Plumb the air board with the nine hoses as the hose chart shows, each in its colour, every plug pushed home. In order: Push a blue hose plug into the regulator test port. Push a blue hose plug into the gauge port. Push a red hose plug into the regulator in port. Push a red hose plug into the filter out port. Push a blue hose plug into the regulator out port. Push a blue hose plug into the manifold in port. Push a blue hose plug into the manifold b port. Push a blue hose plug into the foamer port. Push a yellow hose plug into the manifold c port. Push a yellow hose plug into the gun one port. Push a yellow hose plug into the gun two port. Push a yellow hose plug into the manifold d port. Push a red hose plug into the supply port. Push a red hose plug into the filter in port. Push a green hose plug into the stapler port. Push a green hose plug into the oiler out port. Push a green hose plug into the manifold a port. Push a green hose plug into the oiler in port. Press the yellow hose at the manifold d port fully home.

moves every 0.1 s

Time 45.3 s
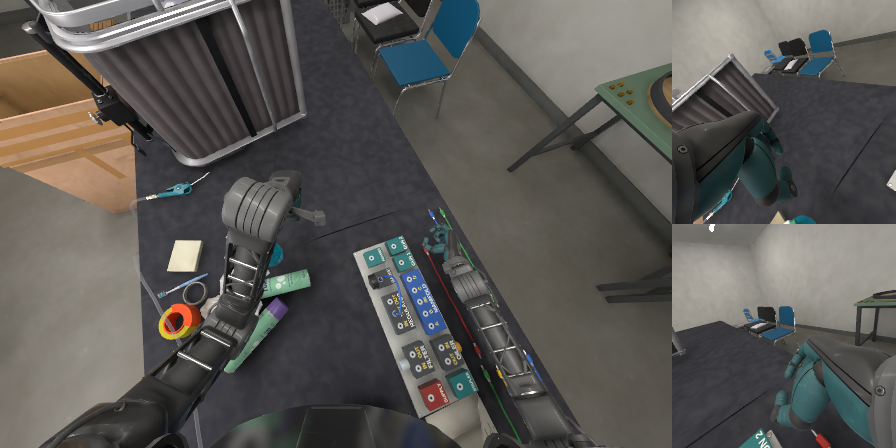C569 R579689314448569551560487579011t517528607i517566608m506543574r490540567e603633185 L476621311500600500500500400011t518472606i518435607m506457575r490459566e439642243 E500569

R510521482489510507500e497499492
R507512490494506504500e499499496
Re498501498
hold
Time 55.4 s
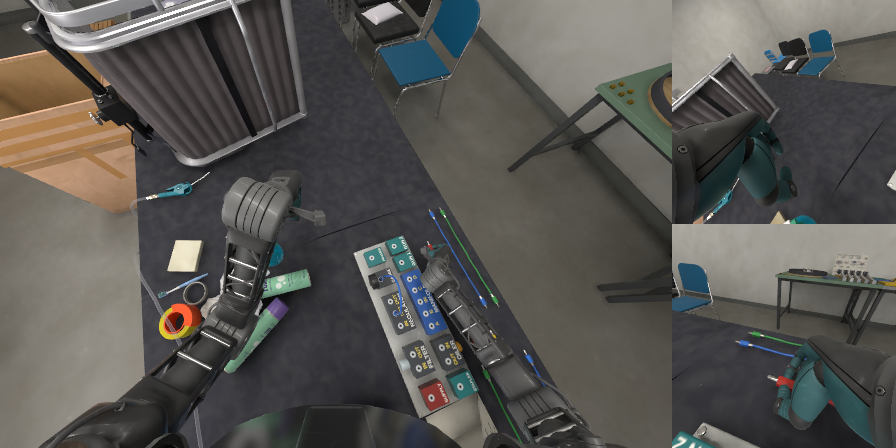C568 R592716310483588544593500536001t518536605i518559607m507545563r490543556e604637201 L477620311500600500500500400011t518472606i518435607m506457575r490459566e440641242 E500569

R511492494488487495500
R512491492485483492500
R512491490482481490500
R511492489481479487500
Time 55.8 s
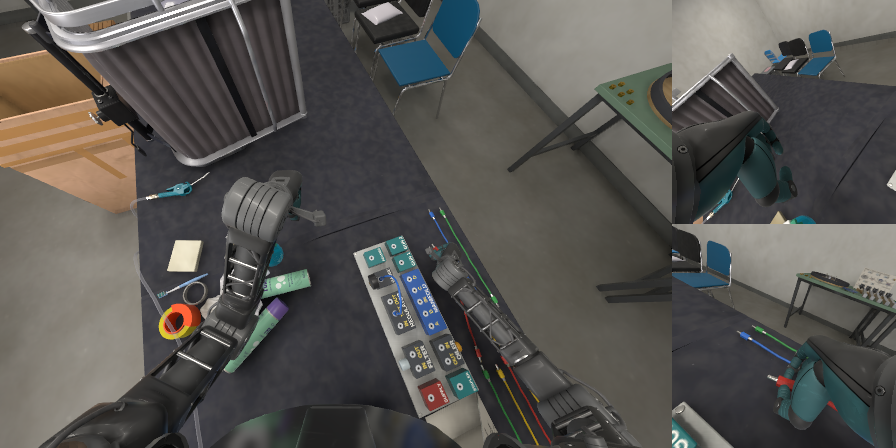C569 R596714307485596522583500556001t518536605i518559607m507545563r490543556e614630205 L476621311500600500500500400011t518472606i518435607m506457575r490459566e439642243 E500569

R510491489482479486500
R508491488483479485500
R507491487484479484500
R506492485486479482500
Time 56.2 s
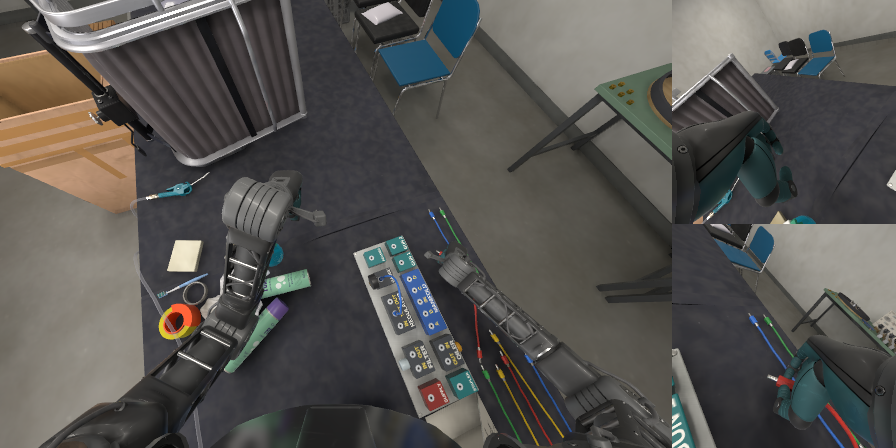C569 R600710301504600497563500578001t518536605i518559607m507545563r490543556e622622210 L476621311500600500500500400011t518472606i518435607m506457575r490459566e439642243 E500569

R506492484487478481500
R504492483489478481500e511486505
R502492484491477482500
R500492483493476482500
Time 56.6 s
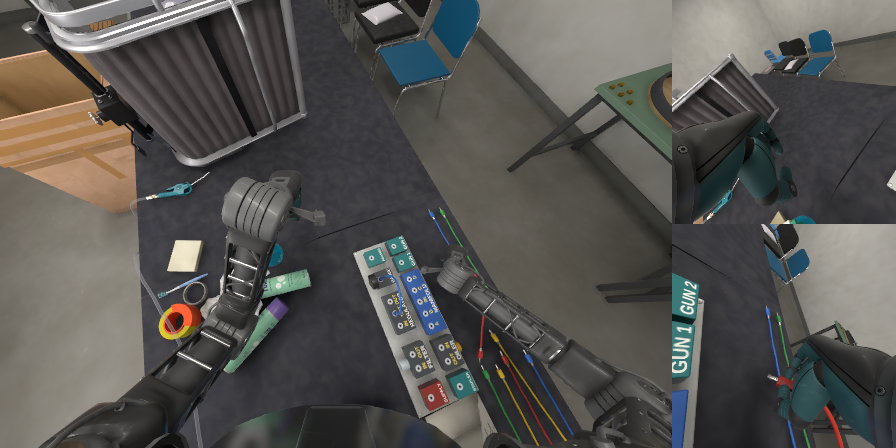C569 R603707294533594488535500594001t518536605i518559607m507545563r490543556e626617212 L476621311500600500500500400011t518472606i518435607m506457575r490459566e439642243 E500569

R498493481495476482500
R496493480497475482500
R494493479499475482500
R493494478500474483500
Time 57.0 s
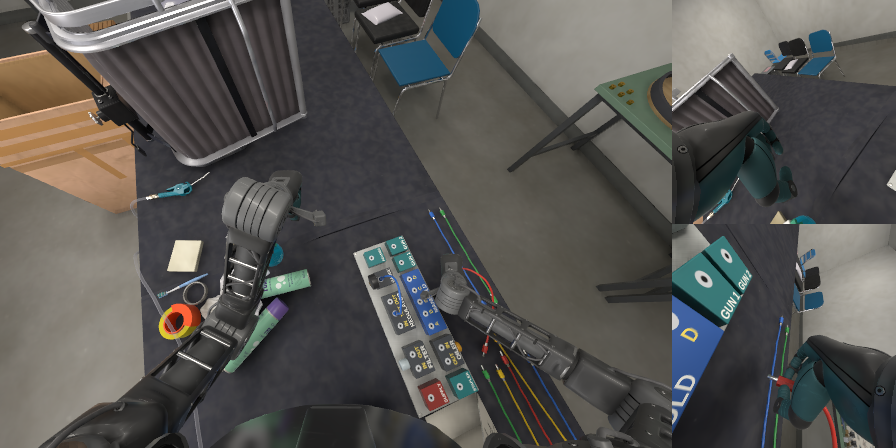C569 R603703286558581500501500600001t518536605i518559607m507545563r490543556e630612210 L476621311500600500500500400011t518472606i518435607m506457575r490459566e439642243 E500569

R491495477501474484500
R488495477503474485500
R485495477504473486500
R482496476505473487500
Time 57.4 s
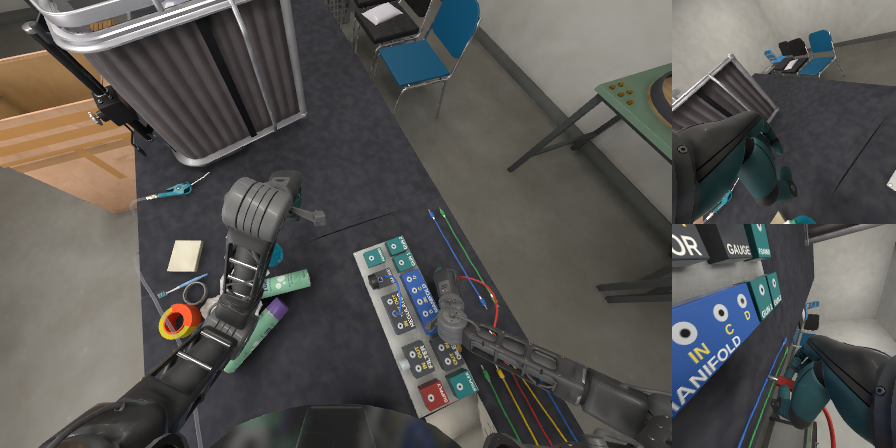C569 R598701278570567527464500593001t518536605i518559607m507545563r490543556e632607206 L476621311500600500500500400011t518472606i518435607m506457575r490459566e439642243 E500569

R481496475506473488500
R478497473506472491500
R475498472505471494500
R471499472503471497500
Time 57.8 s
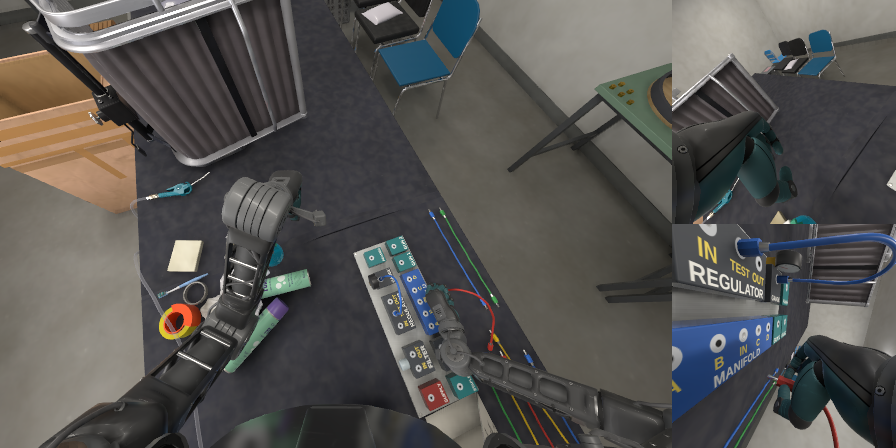C569 R590695267561554558431500573001t518536605i518559607m507545563r490543556e635600202 L478617311500600500499500400011t518472606i518435607m506457575r490459566e440638243 E500569

R468499473501471499500
R465501473500471500500
R463502474500471501500
R461503474500473501500
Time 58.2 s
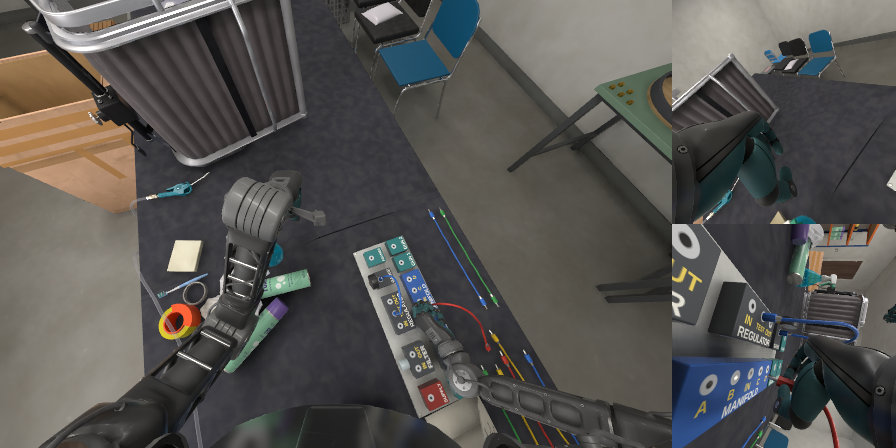C569 R574699258533553578408500539001t518536605i518559607m507545563r490543556e636600202 L476621311500600500500500400011t518472606i518435607m506457575r490459566e439642243 E500569

R460503475500476500500
R464507477500483500500e495512500
R470511480500491500500e492517498
R480512485
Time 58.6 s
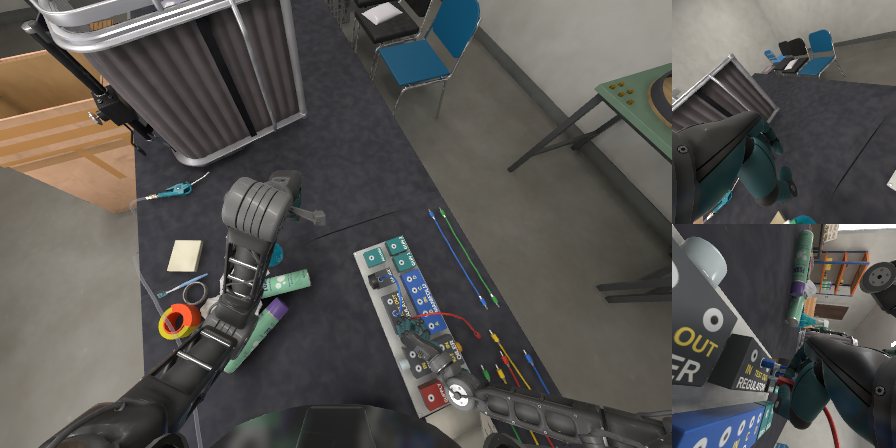C568 R562699250512553584401501514001t518536605i518559607m507545563r490543556e638601203 L479618312500600500501500400011t518472606i518435607m506457575r490459566e442639244 E500569

R488511490
R496508495
hold
R500500500
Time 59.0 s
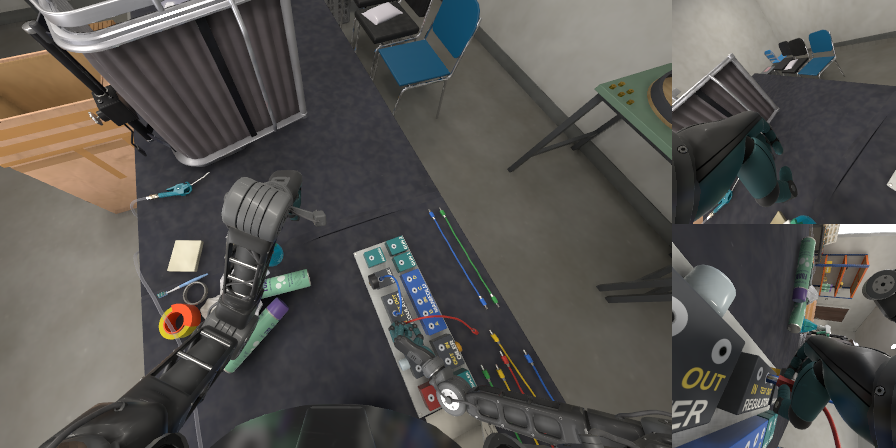C569 R556705245512553584401500514001t518536605i518559607m507545563r490543556e632608200 L476621311500600500500500400011t518472606i518435607m506457575r490459566e439642243 E500569

R500500500
hold
hold
R500504500
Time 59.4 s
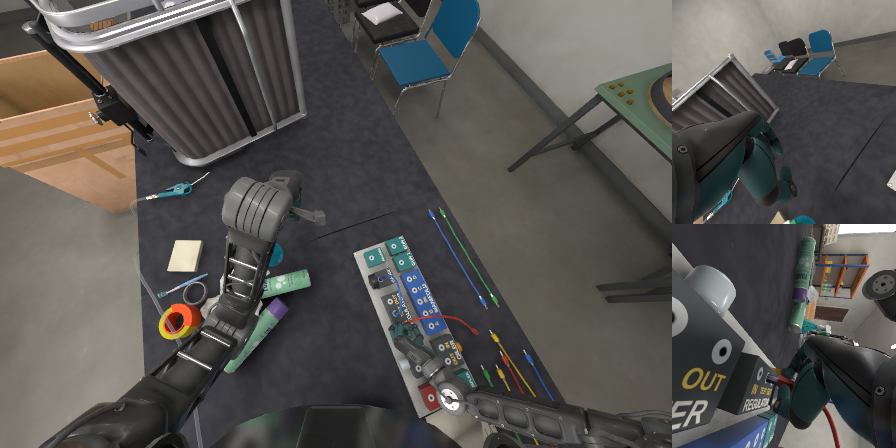C569 R555705245512553584401500514001t518536605i518559607m507545563r490543556e632608200 L476621311500600500500500400011t518472606i518435607m506457575r490459566e439642243 E500569

R500507500
R499508500
R499505500
R500504500
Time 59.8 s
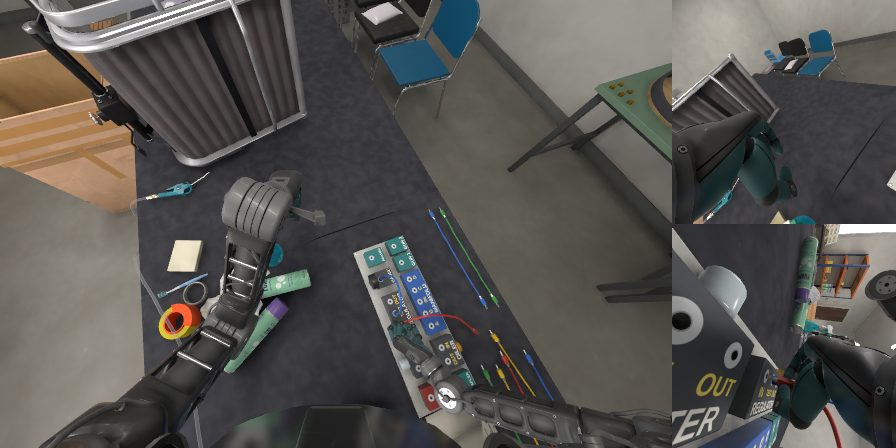C569 R555707245512553584401500514001t518536605i518559607m507545563r490543556e631610200 L476621311500600500500500400011t518472606i518435607m506457575r490459566e439642243 E500569

R500503499
R499503496
R498503493
R498503494
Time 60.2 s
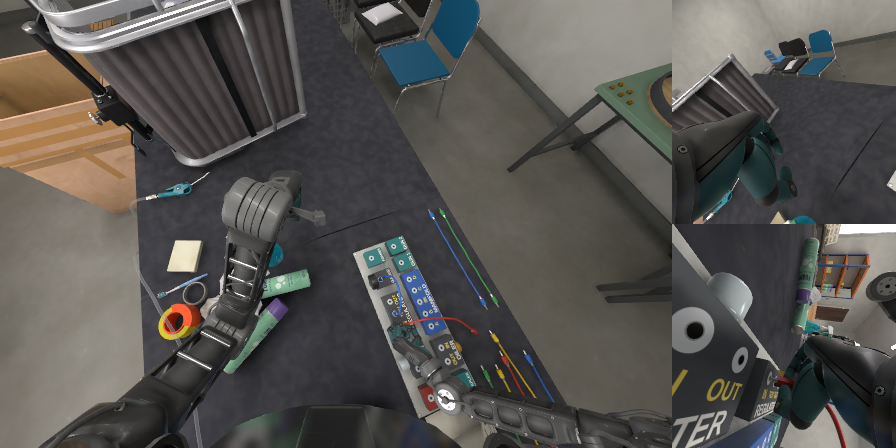C569 R555708244513553584401500514001t517536606i518559607m507545563r490543556e630611200 L476621311500600500500500400011t518472606i518435607m506457575r490459566e439642243 E500569

hold
R498502497
hold
hold
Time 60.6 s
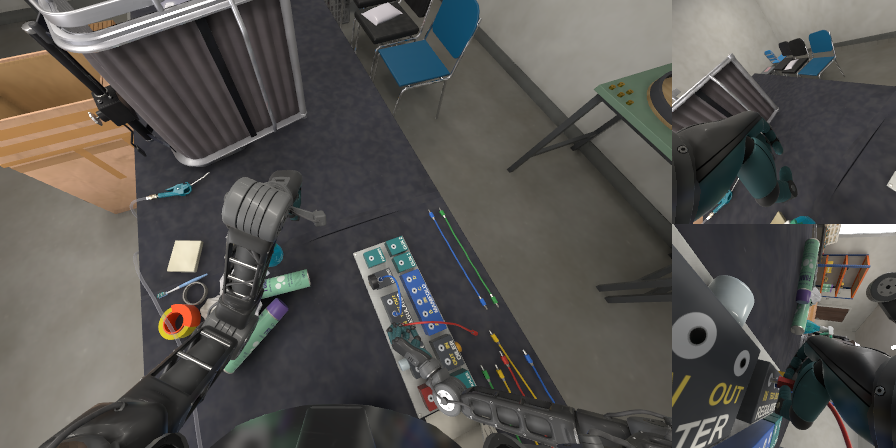C569 R555709244513553584401500514001t516536606i518559607m507545563r490543556e630611199 L476621311500600500500500400011t518472606i518435607m506457575r490459566e439642243 E500569

R499501497
hold
hold
R499502496
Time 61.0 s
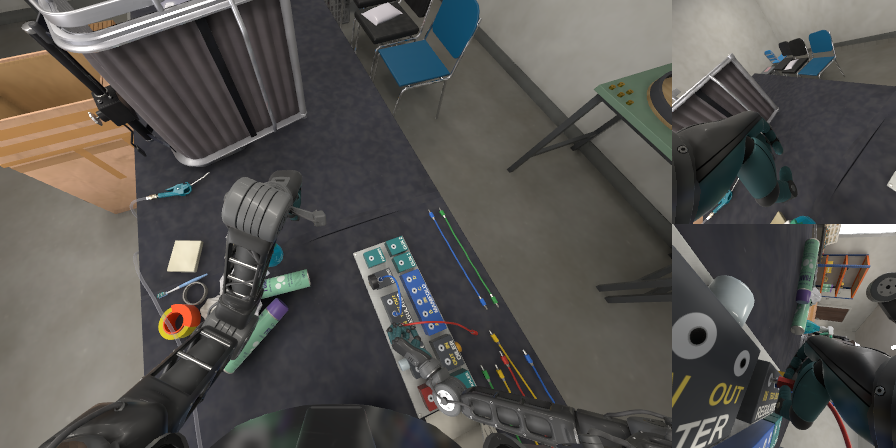C569 R555709244513553584401500514001t516536606i518559607m507545563r490543556e630611199 L476621311500600500500500400011t518472606i518435607m506457575r490459566e439642243 E500569

R500504496
R501508494
R501511493
R501512494
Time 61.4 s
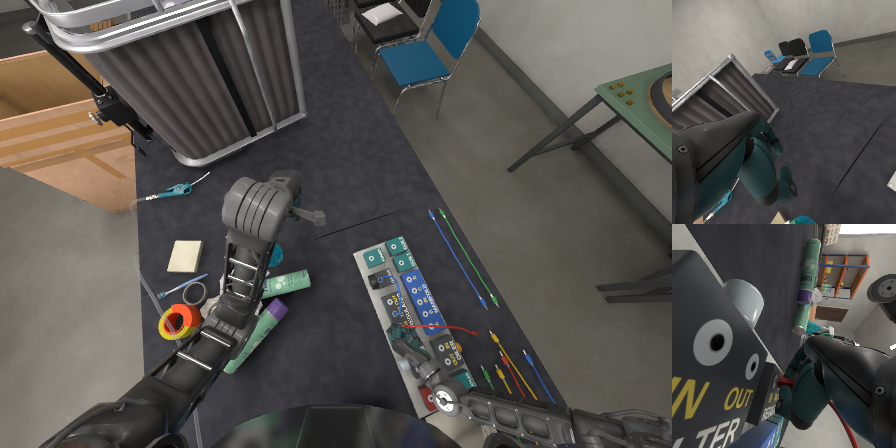C569 R555711243512552585401500515001t516536606i518559608m507545563r490543556e629612199 L476621311500600500500500400011t518472606i518435607m506457575r490459566e439642243 E500569

R501512494t504517490i504483490m500500499r500500499
hold
R500507494
hold
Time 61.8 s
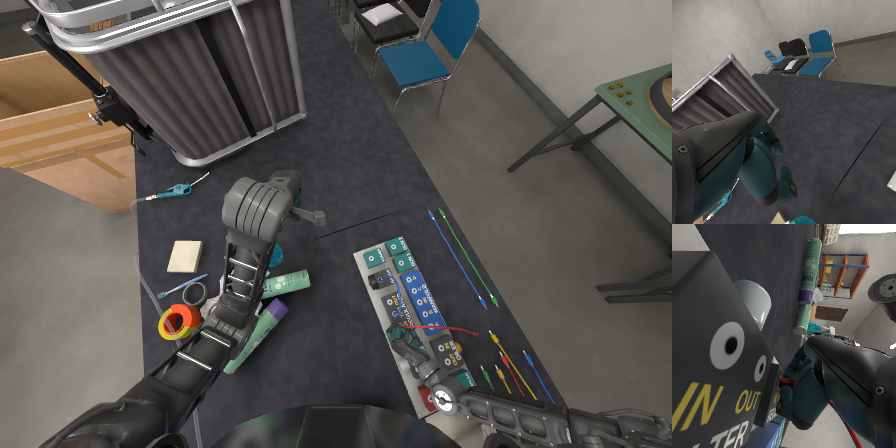C569 R555712243512552584401500515001t515536605i518560608m507545562r490543556e628613199 L476621311500600500500500400011t518472606i518435607m506457575r490459566e439642242 E500569

R501506493
R502506493
R502506494
R502506495
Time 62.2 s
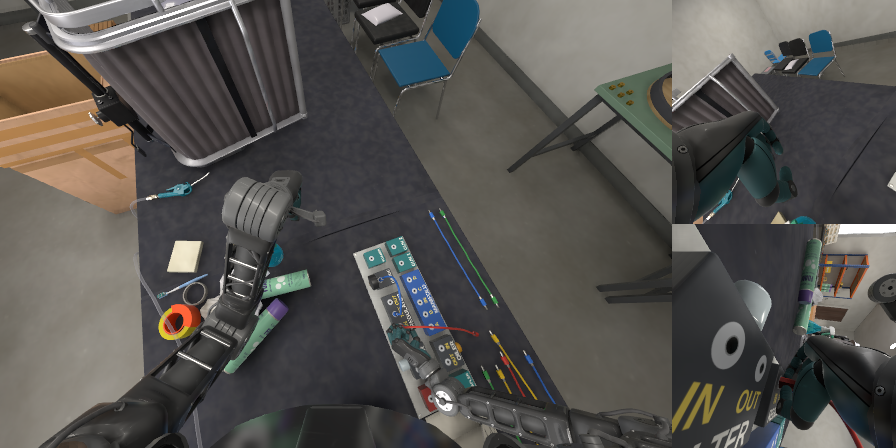C569 R555712243512552584401499515001t515537605i518560608m507545562r490543555e628613199 L476621311500600500500500400011t518472606i518435607m506457575r490459566e439642242 E500569

R501506495
hold
R500506495
R499502496
R499499497
R499498497
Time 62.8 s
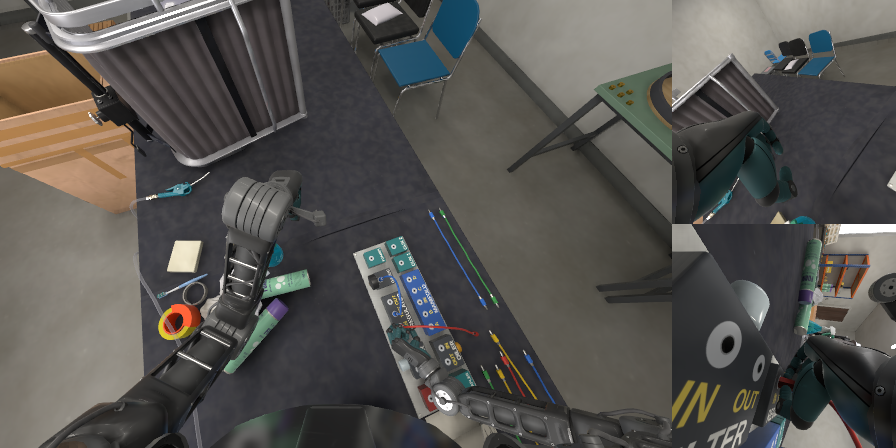C569 R555712243512553584401500515001t516536606i518559608m507545562r490543555e629613199 L476621311500600500500500400011t518472606i518435607m506457575r490459566e439642243 E500569

hold
hold
hold
Rt503516491i504485490m500500501r500500501
Rt502507497i502493495m500499505r500498505
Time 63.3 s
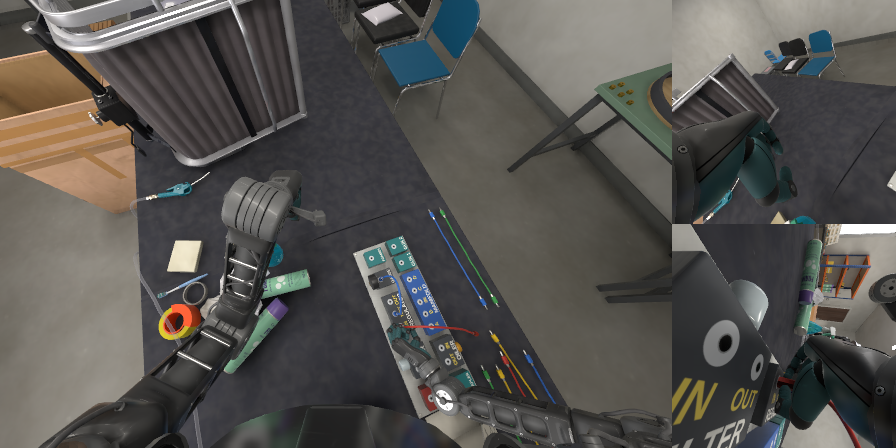C569 R555712243512553584401500514001t517536606i518559608m507545562r490543555e629613199 L476621311500600500500500400011t518472606i518435607m506457575r490459566e439642243 E500569

Rt501497500i500503499m500499506r500499505
Rt500492502i499506500m500498508r501497507
Rt501491502i499507500m500499508r500498508
Rt500493500r500499506
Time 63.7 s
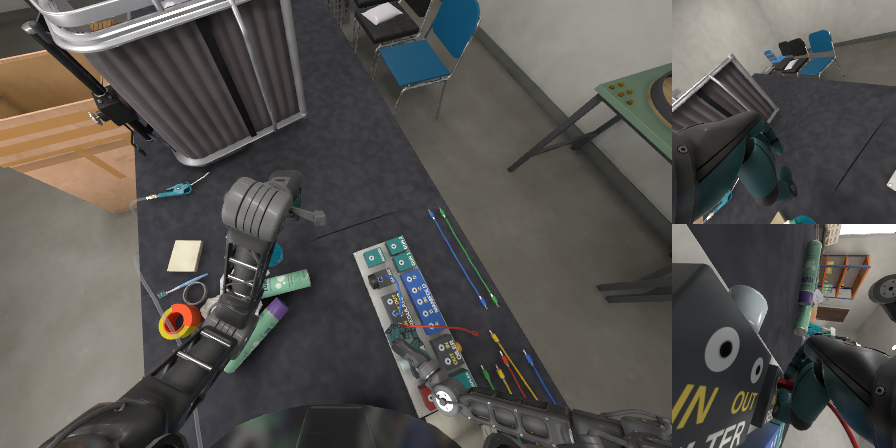C569 R555712243512553584401500514009t517530607i518565608m507543571r490540563e629613199 L476621311500600500500500400011t518472606i518435607m506457575r490459566e439642243 E500569

Rt500498499i500501500
R500500501
Rt500501500
hold
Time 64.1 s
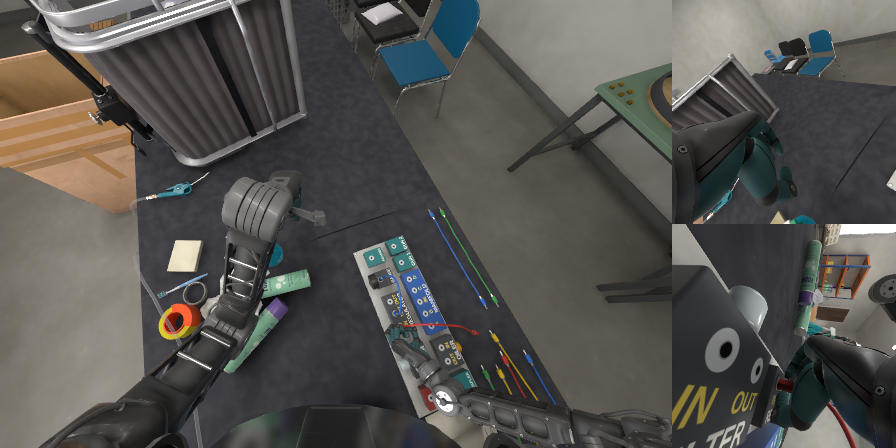C569 R555712243512553584401500514011t518528607i518566608m507543574r490540566e629613199 L476621311500600500500500400011t518472606i518435607m506457575r490459566e439642243 E500569

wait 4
R500501501r501500500
hold
hold
R500500501m499501500
R499499500
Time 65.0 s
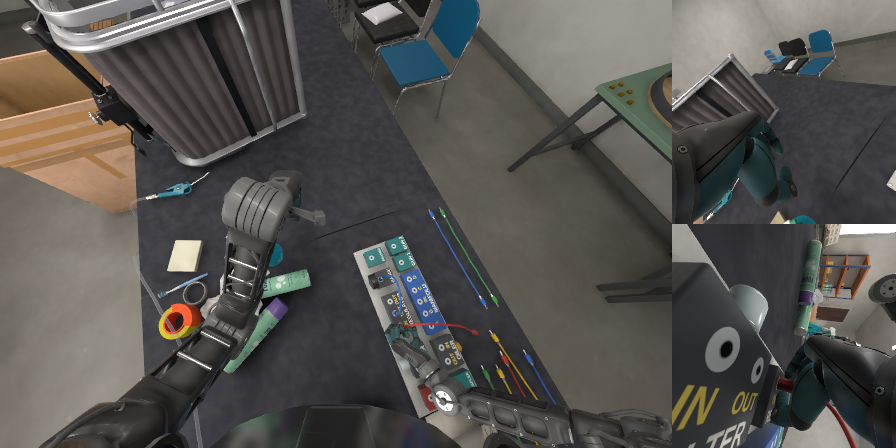C569 R555712243512553584401500514011t517528607i518566608m507543574r491540566e629613199 L476621311500600500500500400011t518472606i518435607m506457575r490459566e439642243 E500569

R498495494r499500500
R496491487499499500500
R493484482497496501500
R489478483494491501500
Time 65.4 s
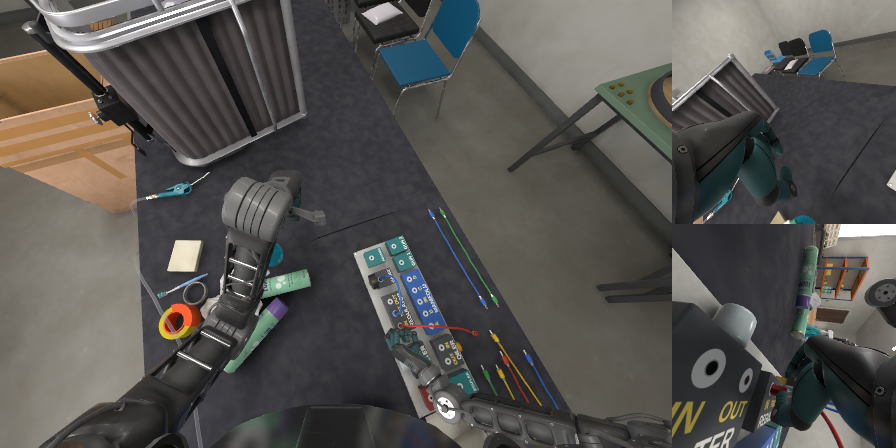C569 R553708238510554583401500512012t517528607i518566608m506544574r490540566e630610198 L476621311500600500500500400011t518472606i518435607m506457575r490459566e439642243 E500569

R486472490489484500500
R485468498484477500500
R489468503481473499500
R495471505481473497500
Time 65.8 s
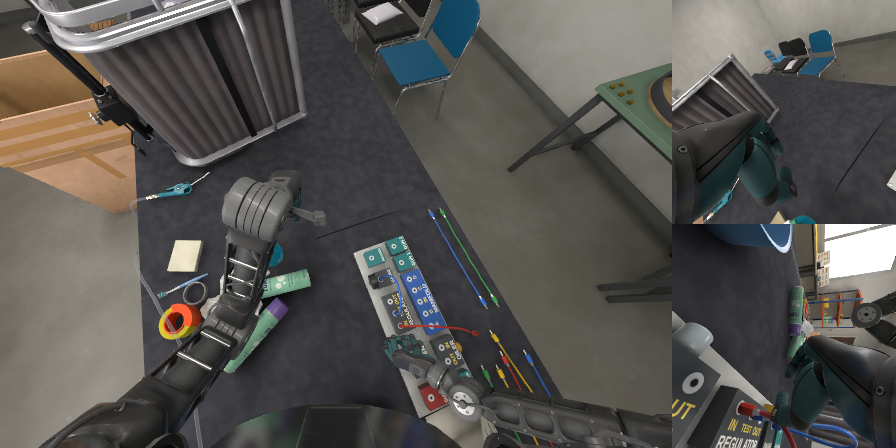C569 R547698235492567573401500489012t517528607i518566608m506544574r490540566e638595205 L476621311500600500500500400011t518472606i518435607m506457575r490459566e439642243 E500569

R502476504482474495500
R506479504484476495500
R514484505485476493500
R521488505485474491500
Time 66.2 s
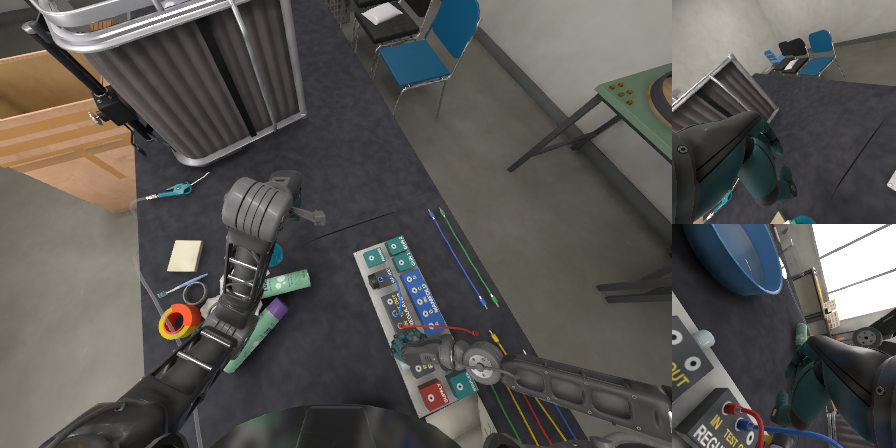C569 R549689236474585546413500451012t517528607i518566608m506544574r490540566e641582211 L476621311500600500500500400011t518472606i518435607m506457575r490459566e439642243 E500569

R531492505486472490500
R539496506487472489500
R547502505489473489500
R554508504491475489500
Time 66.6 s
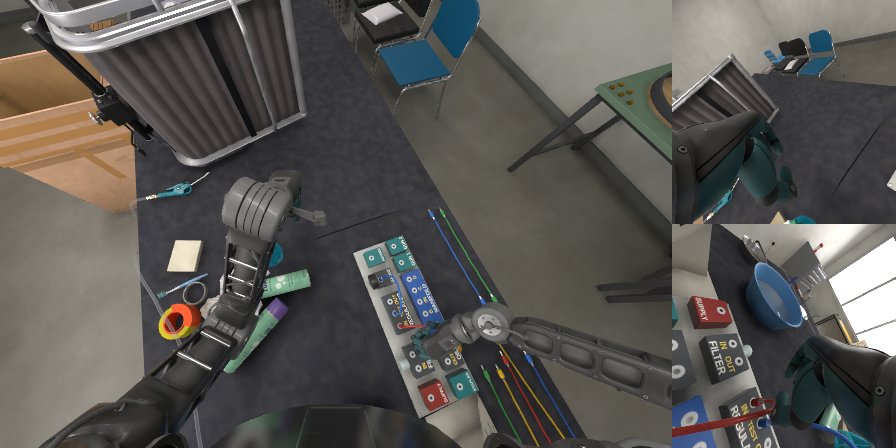C569 R564687237475595520438500421012t517528607i518566608m506544574r490540566e642579213 L476621311500600500500500400011t518472606i518435607m506457575r490459566e439642243 E500569

R559513502493478489500
R562518501495481490500
R563522500496484492500
R564525499497489494500
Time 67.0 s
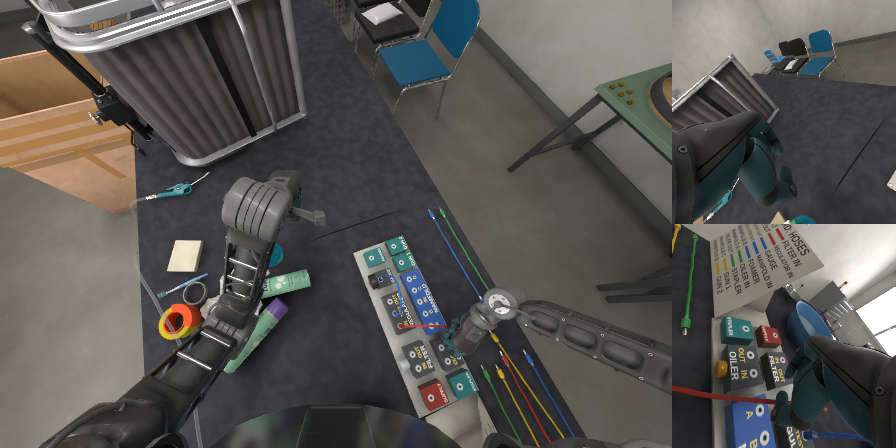C569 R588693236484598506462500407012t517528607i518566608m506544574r490540566e642580214 L476621311500600500500500400011t518472606i518435607m506457575r490459566e439642243 E500569

R562528498499494496500
R560531497500497498500
R551531497
R540529499
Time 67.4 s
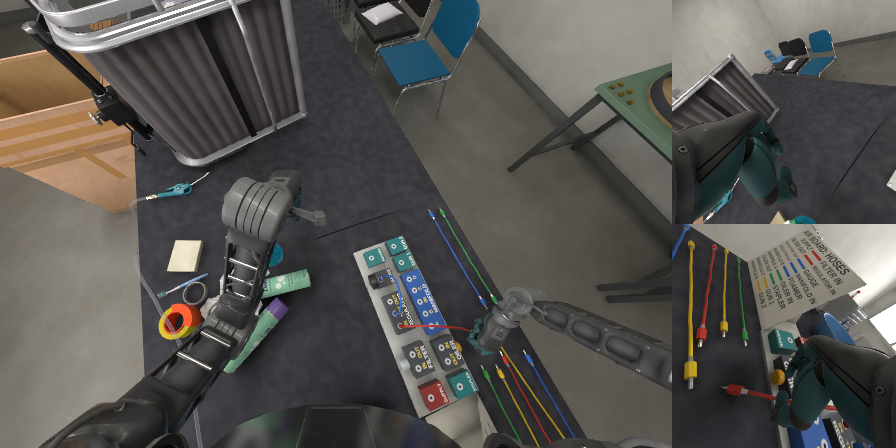C569 R613705236486599504468499405012t517528607i518566608m506544574r490540566e641583214 L476621311500600500500500400011t518472606i518435607m506457575r490459566e439642243 E500569

R526524500
R514519500
R506512500
hold
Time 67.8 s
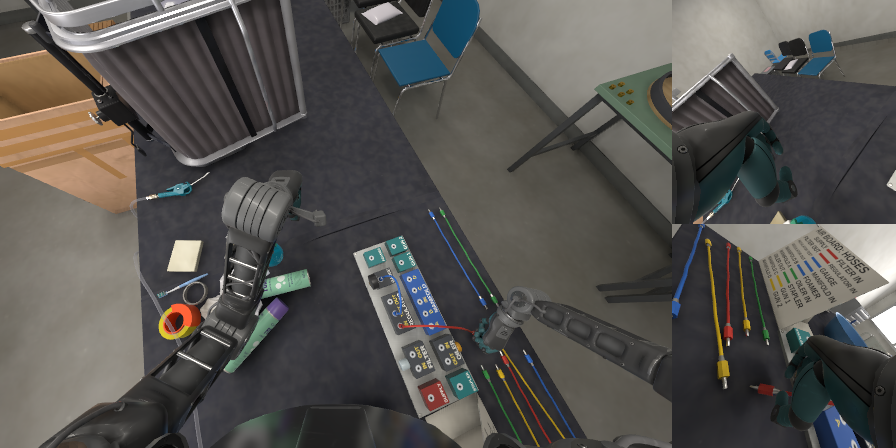C569 R620713236486599504468499405012t517528607i518566608m506544574r490540566e640589214 L476621311500600500500500400011t518472606i518435607m506457575r490459566e439642243 E500569

R501501501
hold
hold
R498505500500498501500
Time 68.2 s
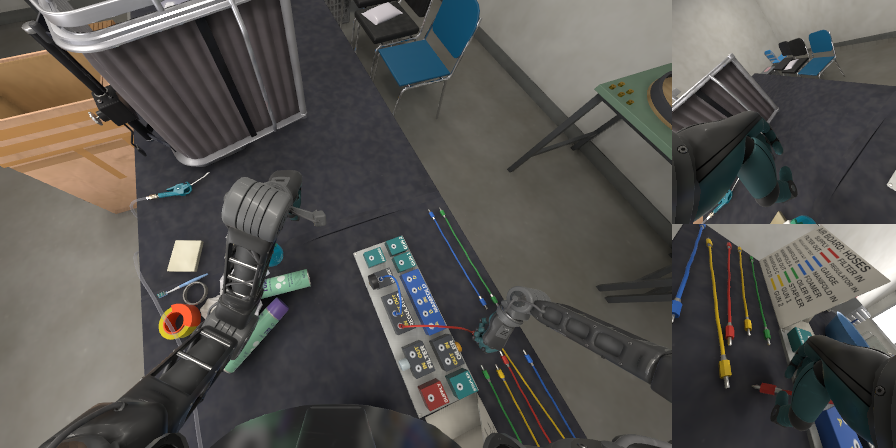C569 R620714236487599504468500405012t517528607i518566608m506544574r490540566e640590214 L476621311500600500500500400011t518472606i518435607m506457575r490459566e439642243 E500569

R498510500501495502500
R498514500501492504500
R500515499501491504500
R501515498501493503500
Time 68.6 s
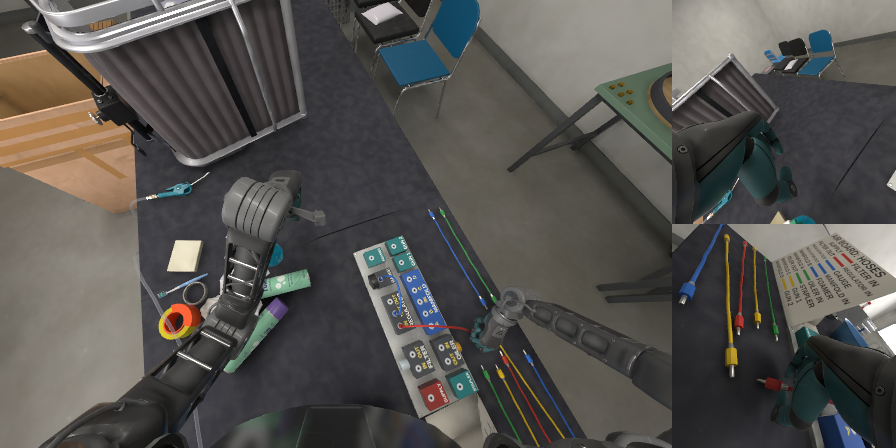C569 R619719235481598504478500402012t517528607i518566608m506544574r490540566e638595215 L476621311500600500500500400011t518472606i518435607m506457575r490459566e439642243 E500569

R502514498
R503511499
R502507500
R501503500
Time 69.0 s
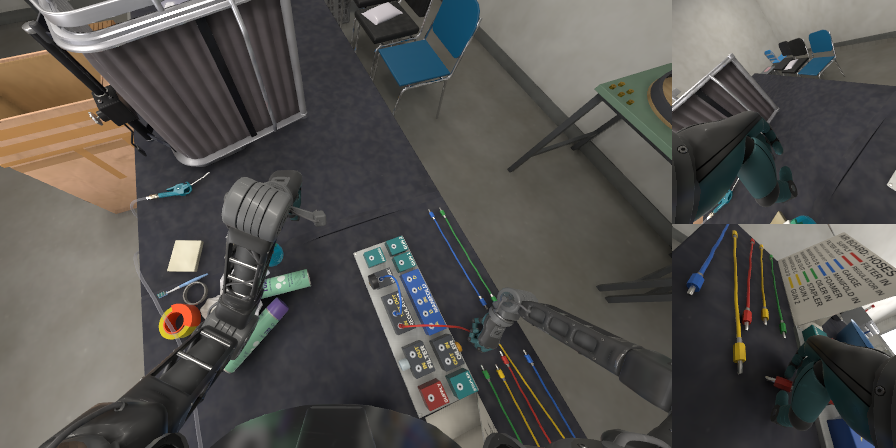C569 R620723235481598504480500402012t517528607i518566608m506544574r490540566e636598215 L476621311500600500500500400011t518472606i518435607m506457575r490459566e439642243 E500569

hold
hold
R501501501t500505500i500495500
R502501502
Ri501495500
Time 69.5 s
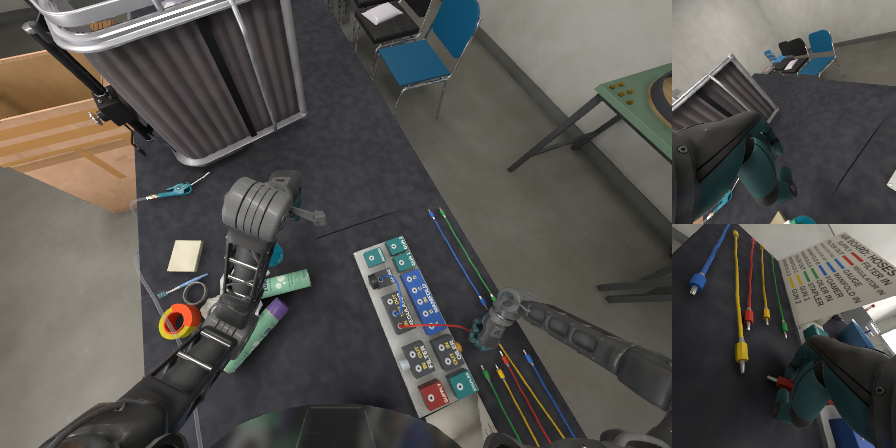C569 R621724236481598504480500402006t518532607i518562608m506544574r490540566e636599216 L476621311500600500500500400011t518472606i518435607m506457575r490459566e439642243 E500569

R500500502i501495500
Rt500501500i501495500
Rt500500498i500497498
R500500500t501507495i501491494m500500498r500501498
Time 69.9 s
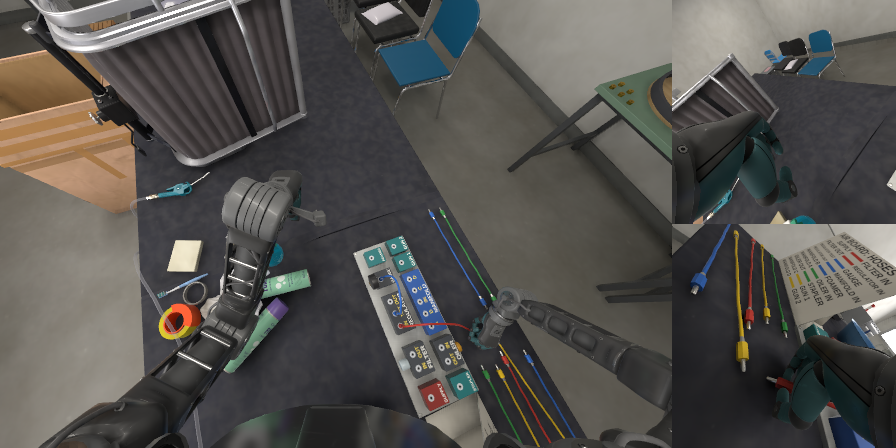C569 R621724236481598504480500402005t517532606i518559608m506544574r490540566e636599216 L476621311500600500500500400011t518472606i518435607m506457575r490459566e439642243 E500569

R500499500t502514491i503486490m501500497r500500497
R500496500t502518491i503483490
R500492500i503484491m500500497r500500497
R500487500t501513494i502488494m500500497r500500497
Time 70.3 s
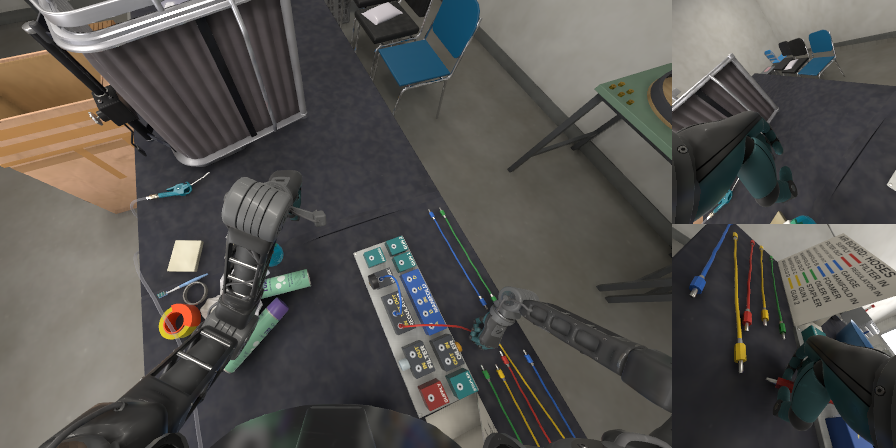C569 R621721236481598504480500402002t517534606i520557607m506544570r490540562e637598215 L476621311500600500500500400011t518472606i518435607m506457575r490459566e439642243 E500569

R500482500t501508496i501492496m500500497
R499481500t501507497i500493497m500500497r500501497
R500483500m500500497
R500489499i501492496m500500497r500501497
